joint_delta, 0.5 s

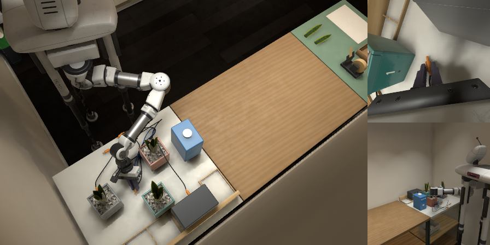R joints -71 91 103 124 131 65 -32, 755 89 26, 58 9 -81, -42 -82 -39, 13. Torso joints 662. Base. Camera 1112 162 1465, -39 16 -91, 31 95 4

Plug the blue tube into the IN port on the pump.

R491510514515494446582488 B500500500
